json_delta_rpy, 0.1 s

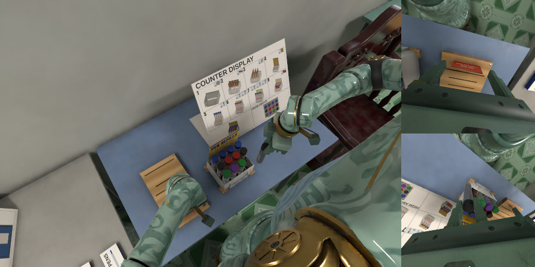R 293 -51 185, 13 13 -98, -71 70 0, 24. L 285 262 81, -2 1 -100, 0 100 1, 97. Base. Camera 104 323 893, 43 -27 -86, -56 -83 -2

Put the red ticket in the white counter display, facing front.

{"right": {"position": {"x": 3.7, "y": 8.7, "z": -4.8}, "grip": 0.00}}
